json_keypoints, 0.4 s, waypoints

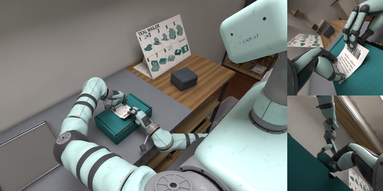R 460 -11 946, 92 -1 -39, 39 -3 92, 0, tips 13 33 104, 17 44 105, 4 45 105. L 538 -9 934, 4 -2 -100, -1 100 -2, 44, tips 12 -11 105, 17 -68 106, 4 -68 105. Base. Camera 23 332 1575, 52 -51 -68, -70 -71 0
{"right": {"points": [349.8, -10.2, 992.2, 456.6, -10.6, 936.6, 464.3, -11.3, 955.1], "thumb": [13.3, 32.5, 103.9], "index": [17.4, 44.0, 105.4], "middle": [4.1, 44.7, 104.5]}, "left": {"points": [533.0, -6.7, 1053.8, 537.8, 22.9, 933.2, 538.4, -41.5, 934.6], "thumb": [12.4, -10.8, 104.8], "index": [17.3, -67.8, 105.5], "middle": [3.5, -67.8, 104.9]}, "base": [0.0, 0.0, 0.000]}

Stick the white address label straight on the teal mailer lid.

{"right": {"points": [350.3, -10.1, 992.1, 453.9, -10.3, 928.9, 467.9, -11.5, 962.4], "thumb": [12.2, 22.1, 104.0], "index": [17.3, 52.0, 105.4], "middle": [4.1, 50.7, 104.5]}, "left": {"points": [533.1, -5.7, 1050.0, 537.7, 23.4, 929.2, 538.3, -41.5, 931.0], "thumb": [14.3, -10.9, 104.9], "index": [17.3, -68.0, 105.6], "middle": [3.5, -67.2, 105.4]}}
